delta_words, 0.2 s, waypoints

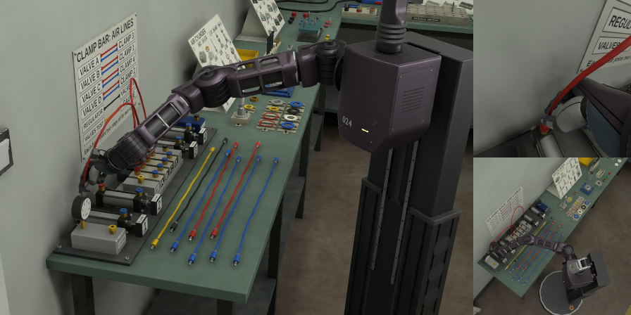R -362 816 1419, -44 86 -24, -48 -1 88, 0, tips 15 31 104, 16 46 104, 6 38 55, -9 36 48, -19 35 44. Base. Camera 924, 1 45 89, 100 -3 0

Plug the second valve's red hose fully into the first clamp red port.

R away 1 open 8t498493500i498509501m500498507r500498506l500499504 B500500500
